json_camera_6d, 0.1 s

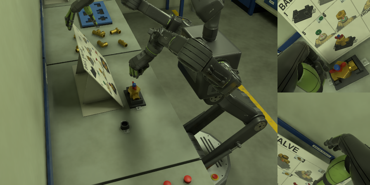R -252 -301 1252, 1 75 66, -96 19 -20, 96, tips 15 -12 123, 21 106 124, 4 106 125, -13 107 122, -28 104 102. L -5 -75 1276, 1 75 66, 96 -18 20, 0, tips 21 -44 80, 17 -50 125, 6 -44 75, -10 -40 66, -22 -39 59. Base. Camera 928, -1 -75 -66
{"right": {"position": [-0.252, -0.301, 1.252], "rotation": [0.277, 0.630, -0.726, -0.961, 0.190, -0.202], "gripper": 0.096, "thumb": [0.015, -0.012, 0.123], "index": [0.021, 0.106, 0.124], "middle": [0.004, 0.106, 0.125], "ring": [-0.013, 0.107, 0.122], "little": [-0.028, 0.104, 0.102]}, "left": {"position": [-0.005, -0.075, 1.276], "rotation": [-0.269, -0.633, 0.726, 0.963, -0.182, 0.198], "gripper": 0.000, "thumb": [0.021, -0.044, 0.080], "index": [0.017, -0.050, 0.125], "middle": [0.006, -0.044, 0.075], "ring": [-0.010, -0.040, 0.066], "little": [-0.022, -0.039, 0.059]}, "base": [0.000, 0.000, 0.000]}

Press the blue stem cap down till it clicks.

{"right": {"position": [-0.250, -0.301, 1.251], "rotation": [0.277, 0.630, -0.725, -0.961, 0.189, -0.203], "gripper": 0.096, "thumb": [0.015, -0.012, 0.123], "index": [0.021, 0.106, 0.124], "middle": [0.004, 0.106, 0.125], "ring": [-0.013, 0.107, 0.122], "little": [-0.028, 0.104, 0.102]}, "left": {"position": [0.027, -0.096, 1.244], "rotation": [-0.268, -0.632, 0.727, 0.963, -0.183, 0.197], "gripper": 0.000, "thumb": [0.021, -0.045, 0.081], "index": [0.017, -0.048, 0.125], "middle": [0.006, -0.043, 0.074], "ring": [-0.010, -0.040, 0.066], "little": [-0.022, -0.039, 0.059]}, "base": [0.000, 0.000, 0.000]}
